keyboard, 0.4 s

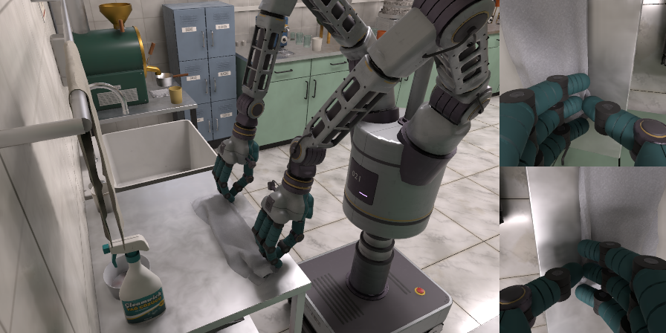R -81 797 1133, -23 97 -10, -87 -26 -41, 0, tips 0 -14 231, 37 5 233, 0 12 236, -37 0 233. L 71 796 803, -24 97 -11, 87 26 41, 0, tips 0 13 231, 37 -3 233, 0 -12 236, -37 -2 233. Camera 1695, 0 52 86, 100 0 0

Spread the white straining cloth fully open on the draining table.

R> a6 r14 s2 l1 L> a6 r13 s4 l1
